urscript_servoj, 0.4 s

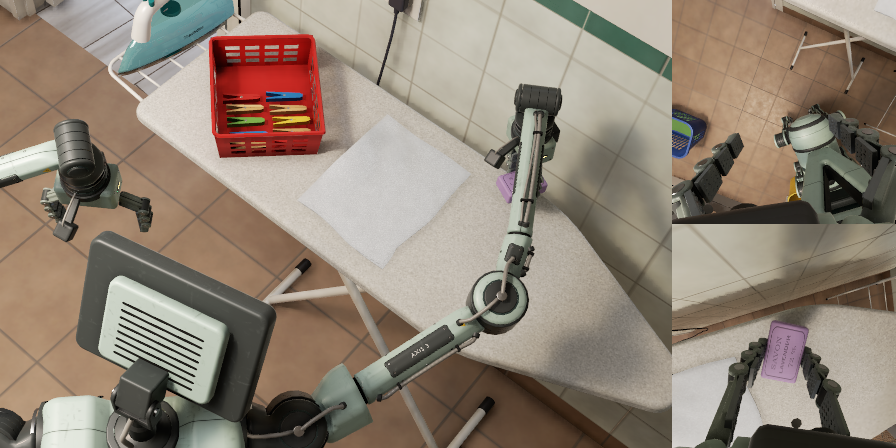R joints 119 66 -105 52 84 -102 57, 538 -667 953, 4 -13 -99, -96 -28 0, 49. L joints 129 32 -81 106 -57 104 -109, 403 58 1091, 17 -3 -99, -17 -98 0, 116. Torso joints 265. Camera -446 -124 2397, 53 -11 -84, -10 -99 7
servoj([2.0801, 1.1551, -1.8247, 0.9044, 1.4738, -1.7852, 0.9869]) # right
rq_move(147) # right
servoj([2.2590, 0.5567, -1.4063, 1.8555, -0.9985, 1.8140, -1.8966]) # left
rq_move(0) # left
set_torso([0.265])

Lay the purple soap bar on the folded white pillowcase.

servoj([2.0573, 1.1137, -1.8093, 0.8828, 1.4906, -1.7718, 0.9143]) # right
rq_move(164) # right
